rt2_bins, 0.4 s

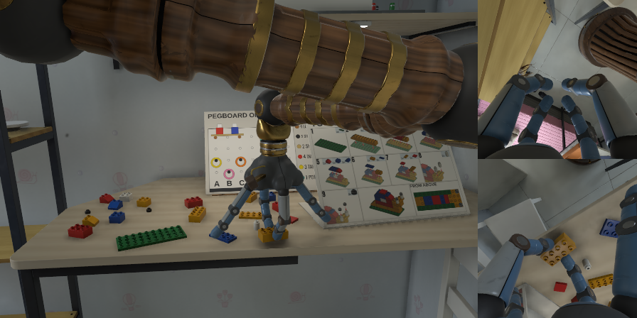R 518 -436 32, 0 0 -100, 90 43 0, 25, tips 0 -22 178, 137 0 165, 0 23 178, -137 0 165. L 387 427 295, 0 0 -100, 0 -100 0, 30, tips 0 25 178, 25 0 178, 0 -25 178, -25 0 178. Camera -227 -487 374, 96 17 -23, 17 -99 -2

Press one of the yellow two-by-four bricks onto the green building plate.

0 130 166 149 128 128 132 242 128 129 128 123 128 132 128 126 127 133 128 132 128 128 128 128 128 128 216 128 128 128 128 128 128 128 128 128 128 128 128
